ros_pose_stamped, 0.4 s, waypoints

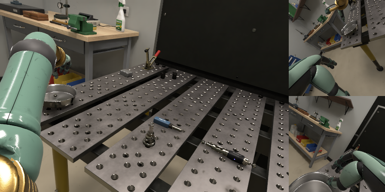R 652 -156 111, 38 18 -91, 83 -51 24, 22, tips 13 22 105, 20 56 106, 6 56 105. L 323 64 124, 0 0 -100, -100 0 0, 81, tips 13 10 103, 18 -89 104, 3 -89 105. Camera -74 -289 395, 87 -23 -44, -20 -97 13
right_pose: {position: {x: 0.6518, y: -0.1559, z: 0.1108}, orientation: {x: 0.843, y: 0.494, z: 0.214, w: 0.016}}
right_gripper: {position: 0.0216}
right_thumb: {thumb_x: 0.0128, thumb_y: 0.0221, thumb_z: 0.1046}
right_index: {index_x: 0.0203, index_y: 0.0560, index_z: 0.1057}
right_middle: {middle_x: 0.0057, middle_y: 0.0565, middle_z: 0.1054}
left_pose: {position: {x: 0.3229, y: 0.0638, z: 0.1239}, orientation: {x: -0.707, y: 0.707, z: 0.000, w: 0.000}}
left_gripper: {position: 0.0806}
left_thumb: {thumb_x: 0.0127, thumb_y: 0.0103, thumb_z: 0.1033}
left_index: {index_x: 0.0178, index_y: -0.0890, index_z: 0.1043}
left_middle: {middle_x: 0.0035, middle_y: -0.0895, middle_z: 0.1053}

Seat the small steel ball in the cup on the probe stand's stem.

right_pose: {position: {x: 0.6367, y: -0.1359, z: 0.1148}, orientation: {x: 0.843, y: 0.500, z: 0.194, w: -0.042}}
right_gripper: {position: 0.0217}
right_thumb: {thumb_x: 0.0129, thumb_y: 0.0218, thumb_z: 0.1045}
right_index: {index_x: 0.0211, index_y: 0.0555, index_z: 0.1054}
